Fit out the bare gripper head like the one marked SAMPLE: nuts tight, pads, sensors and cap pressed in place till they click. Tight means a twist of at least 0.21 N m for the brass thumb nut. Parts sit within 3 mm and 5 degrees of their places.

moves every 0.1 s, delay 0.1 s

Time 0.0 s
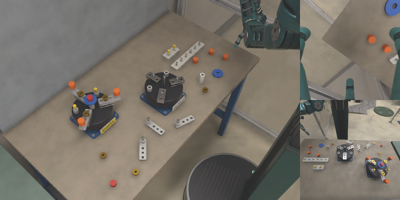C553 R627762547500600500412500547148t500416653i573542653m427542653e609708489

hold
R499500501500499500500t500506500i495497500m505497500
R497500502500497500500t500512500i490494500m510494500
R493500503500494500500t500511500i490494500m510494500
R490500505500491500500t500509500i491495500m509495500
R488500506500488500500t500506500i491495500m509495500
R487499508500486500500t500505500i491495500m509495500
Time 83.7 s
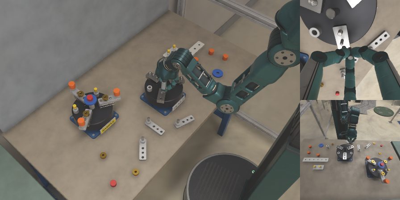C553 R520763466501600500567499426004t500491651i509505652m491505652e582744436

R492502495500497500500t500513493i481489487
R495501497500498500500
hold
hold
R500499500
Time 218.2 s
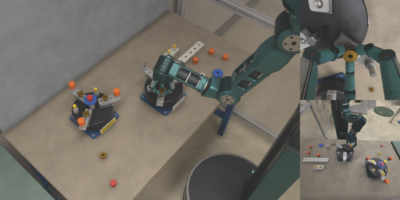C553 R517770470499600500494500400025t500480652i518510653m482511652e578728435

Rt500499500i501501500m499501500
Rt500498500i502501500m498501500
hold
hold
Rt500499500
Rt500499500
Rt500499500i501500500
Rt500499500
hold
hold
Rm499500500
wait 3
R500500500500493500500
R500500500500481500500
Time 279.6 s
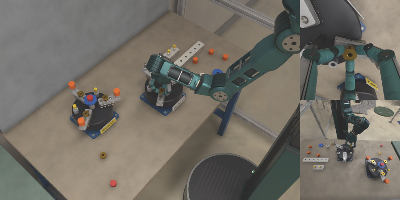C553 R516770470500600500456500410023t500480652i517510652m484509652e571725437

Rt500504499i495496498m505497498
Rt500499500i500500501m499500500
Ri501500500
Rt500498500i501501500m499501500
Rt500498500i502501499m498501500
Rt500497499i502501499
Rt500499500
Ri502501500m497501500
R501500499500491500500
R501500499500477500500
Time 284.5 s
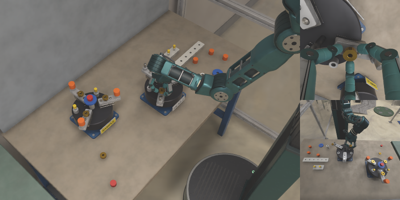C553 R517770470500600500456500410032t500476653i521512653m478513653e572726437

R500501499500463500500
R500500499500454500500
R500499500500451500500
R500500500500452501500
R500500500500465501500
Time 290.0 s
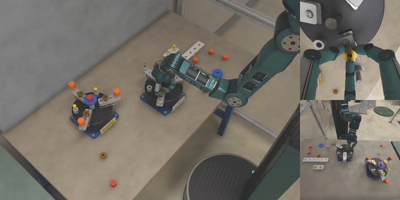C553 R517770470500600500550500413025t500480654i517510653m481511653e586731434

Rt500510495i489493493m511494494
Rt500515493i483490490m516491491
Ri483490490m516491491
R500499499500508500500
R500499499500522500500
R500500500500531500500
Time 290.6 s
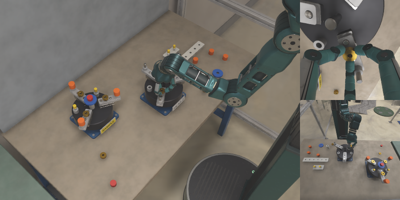C553 R517770470500600500547500412022t500481653i516509652m482510652e586731434

R500499500500533500500
R500499500500533500500
R500499500500534500500
R500499499500534500500
R500499499500533499500
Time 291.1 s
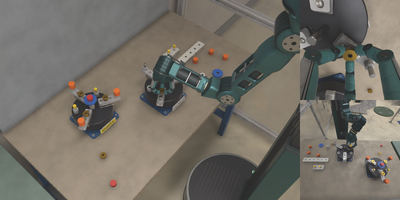C553 R517770470499600500490500401022t500481653i516509652m482510652e578728435

R500499500500524499500
R500499500500512500500
hold
hold
hold
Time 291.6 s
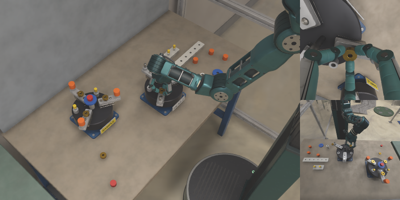C553 R517770470500600500456500410022t500481653i516509652m482510652e572726437

hold
R499499500
R499498500
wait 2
Rt500509496i488493494m511494495
Rt500503499i496498499m503498499
Rt500499500i501500500m499500500
Rt500499500m499501500
Rt500498499i501501499m498501499
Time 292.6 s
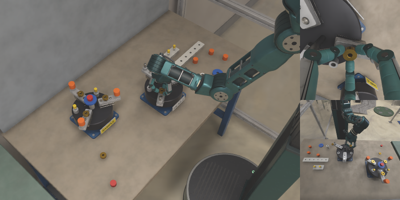C553 R517770470500600500456500410026t500479653i518510653m481511653e572725437

Rt500498499i501501499
Rt500497500i502501499m497502500
Ri502501499m499501500
R501501500500497500500t500498500i502501500
R501501500500484500500
R501500500500469499500
R500499500500458500500
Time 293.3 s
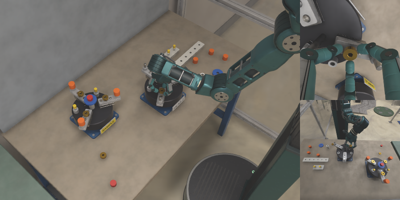C553 R517770470500600500465500406032t500475652i521512652m479512652e573726436

R500500500500453500500
R501500500500452500500
R501500500500457501500
R500500501500474501500
hold
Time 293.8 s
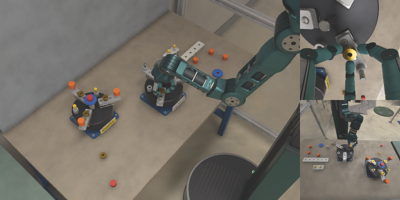C553 R517769470500600500543500410032t500475652i521512652m479512652e585730435

hold
R500500499500500500500
hold
hold
hold
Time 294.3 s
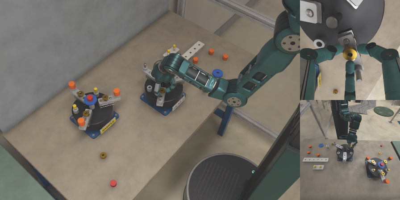C553 R517770470500600500550500414032t500475652i521512652m479512652e586731435

hold
R500501501
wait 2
Rm499500500
Rt500505500i496498500m503498500
hold
Rt500505500i496498500
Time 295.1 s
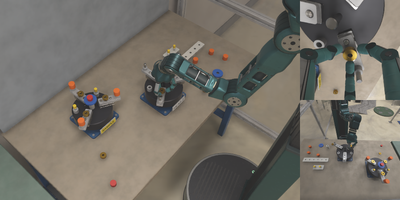C553 R517770470500600500550500413031t500476652i521512652m479512652e586731435

Rt500505500i496497500m504498500
Rt500501500i499500500m500500501
Rt500505497i493496496m506496497
Rt500510495i487493493m513493493
Rt500513494i484491491m517490491
R500500500500508500500m516491492
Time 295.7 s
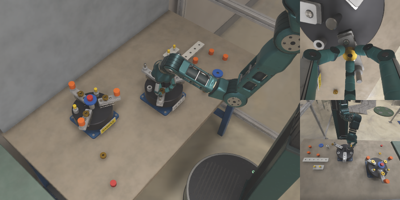C553 R517770470500600500550500413023t500481652i516510652m482510652e586731435

R500499500500521500500m515491492
R500499500500531500500
R500500500500534500500
R500500500500534500500
R500499500500533500500
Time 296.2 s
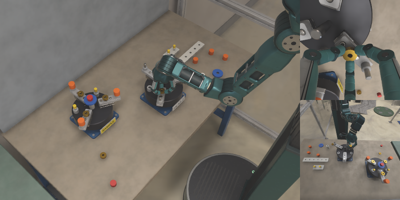C553 R517770470499600500508500400022t500481652i516509652m482510652e581729435

R499499500500533499500
R500499500500533499500
R500499501500525500500
R500499501500512500500
hold
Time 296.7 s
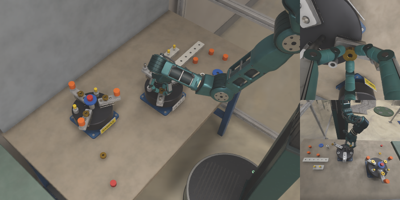C553 R517770470500600500457500410022t500481652i516509652m482510652e572726437

hold
Rt500508496i489494495m511493495
Rt500502499i497498499m503498499
Rt500499500i501500500m499500500
Rt500499500m499501500
Rt500498500i501501500m499501500
Rt500498500i501501500m498501500
Rt500498500i501501499
hold
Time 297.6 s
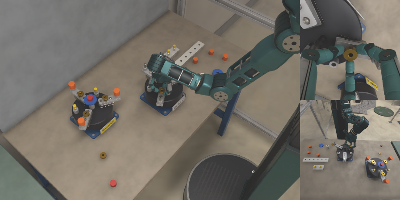C553 R517770470500600500456500410029t500478652i519511652m479512652e572725437

Rm501500500
hold
R500500500500497500500t500499500i501501501
R500500500500484500500t500498500m499500500
R500501499500470500500
R500500499500458500500
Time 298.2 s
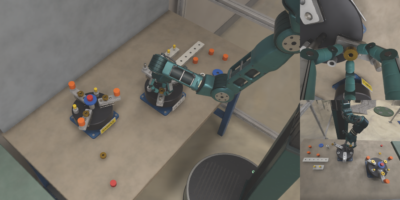C553 R517770470500600500471500404031t500476652i521512653m479512652e573726437

R501500499500452500500i501500500
R501500500500452501500
R500500501500457501500
R500500501501474501500
R499501500
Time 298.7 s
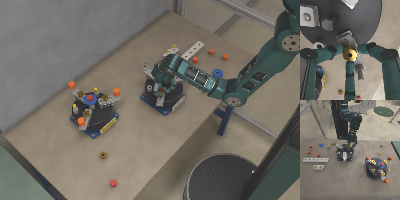C553 R517770470500600500548500412033t500475652i521512653m479512652e585730435

R499501500500499500500
R500501500
hold
hold
Rt500503500i497498500m503498500
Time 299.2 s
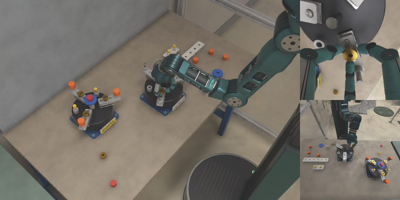C553 R517770470500600500550500414033t500475652i521512653m479512652e586731434

Rt500505500i495497500m504498500
Rm504498500
Rt500505500i495497500m505497500
Rt500501500i498499499m502499499
Rt500505498i491495496m508495496
Rt500510495i485492492m514492492
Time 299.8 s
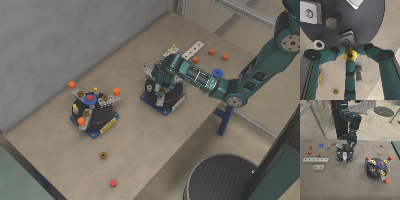C553 R517770470500600500550500413025t500480653i518510653m482511653e586731434

Rt500513493i483490490m517490490
R500500500500503500500t500512494m516491491
R500499500500515500500
R500499500500527500500
R499499500500532500500
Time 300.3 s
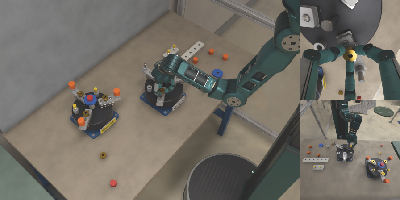C553 R517770470500600500537500407022t500481652i517510652m483510652e585731435

R499499500500533500500
R500499500500533500500
R500499500500534500500
R499499500500533500500
R499499500500530499500
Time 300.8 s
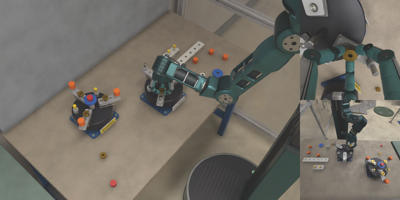C553 R517770470499600500477500403022t500481652i517510652m483510652e576728436

R499499500500519499500
R499499500500507500500
hold
hold
Rt500508497i488493494m511494495
Rt500502499i496498499m503498499
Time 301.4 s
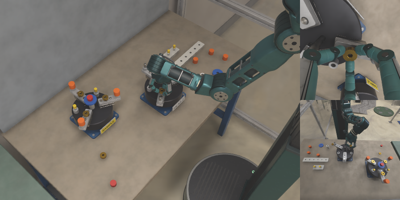C553 R517770470500600500456500410022t500481652i517510652m483510652e572725437

Rt500499500i501500500m499500500
Rt500499500i501501500m499501500
Rt500499499i501501499m498501499
Rt500498499i501501499
Rm498501500
Ri501501500
R501500500500497500500
R501500500500484500500i501501500
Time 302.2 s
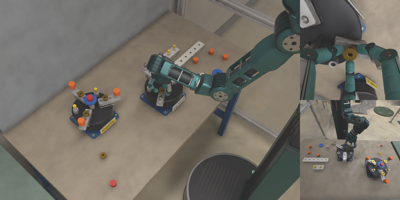C553 R516770470500600500457500410030t500477651i520512652m480512652e571725437

R501500500500469500500t500499501
R500500500500458500500m499501500
R500500500500452500500t500499501
R501500500500451500500
R501500501500457501500t500499500
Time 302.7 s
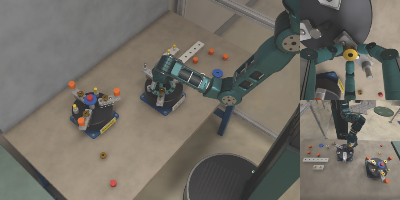C553 R516770470500600500521500402032t500476652i521512652m479512652e580729435

R500500501501475501500
R500500500501491501500
hold
R500500500
Rt500503500i498499500m502499500
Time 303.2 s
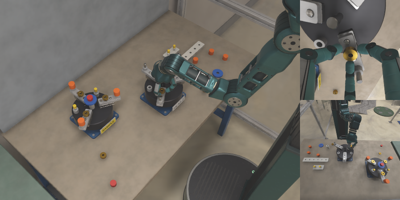C553 R516770470499600501551501414033t500475652i521512652m479512652e586731434

Rt500505500i496498500m503498500
hold
Rt500505500i496498500m503498500
Rt500505500i501500500m499500500
Rt500501500i498499500m501500500
Rt500505497i492495496m507496497
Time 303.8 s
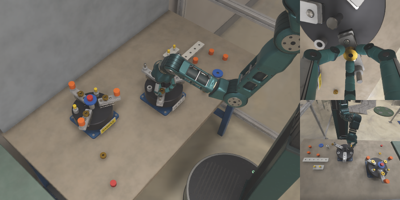C553 R516770470499600500550501414026t500481653i519511653m480511652e586731434

Rt500509495i485491492m514492493
R500500500500503500500t500512493i483490490m517491491
R500500500499515500500t500512494i484491491
R500500499499527499500t500511495
R500500499500532499500i484491492
R500500499501533500500m515492492
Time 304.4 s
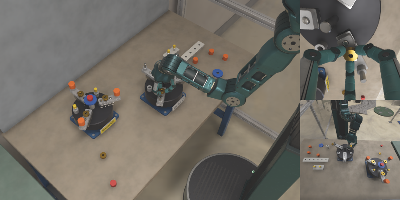C553 R517770470500600499532500405022t500482651i517510652m482510651e583730435

R500500499500533500500
R500500499500533500500
R499500499500533500500
R499500499500531499500
R499499499500519499500
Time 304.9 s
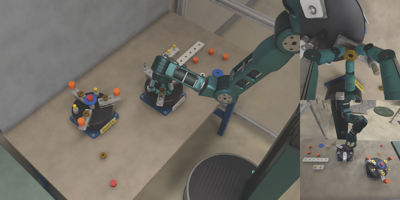C553 R517770470499600500472500404022t500482652i517510652m482510651e575727436

hold
hold
Rt500508496i488494494m511494495
Rt500502499i497498499m503498499
Rt500499500i501500500m499500500
Rt500499500i501501500m499501500
